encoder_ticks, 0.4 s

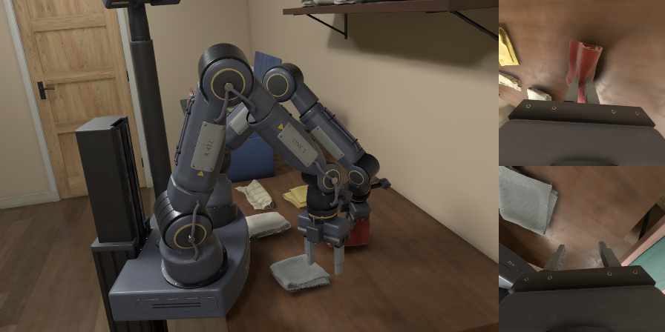R joints -22 24 -13 122 -23 39 -23, 368 -163 141, 1 0 -100, 78 -63 1, 64. L joints -33 57 -21 90 -25 60 51, 471 132 88, -11 40 -91, 23 -88 -42, 12. Torso joints 546. Base. Camera 280 -1063 711, -7 94 -33, 100 5 -8
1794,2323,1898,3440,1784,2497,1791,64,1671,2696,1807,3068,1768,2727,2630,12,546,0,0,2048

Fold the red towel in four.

1768,2323,1879,3453,1797,2494,1881,67,1652,2755,1806,3017,1770,2764,2654,7,546,0,0,2048
